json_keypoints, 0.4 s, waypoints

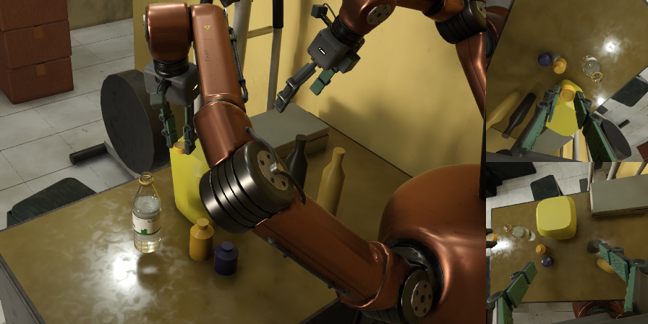R 521 118 403, 40 11 -91, 15 -99 -5, 119. L 603 361 333, 6 -17 -98, 93 38 -1, 30. Camera -193 928 989, 59 -56 -58, -64 -77 9
{"right": {"points": [473.0, 104.9, 511.9, 510.0, 186.5, 406.1, 531.2, 49.5, 398.9]}, "left": {"points": [595.5, 382.1, 451.3, 626.1, 370.8, 333.1, 579.3, 351.8, 333.6]}}

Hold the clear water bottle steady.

{"right": {"points": [462.7, 176.5, 472.2, 515.3, 264.8, 380.0, 547.3, 132.4, 372.5]}, "left": {"points": [631.2, 405.0, 453.0, 661.8, 400.0, 335.0, 625.3, 374.0, 335.1]}}
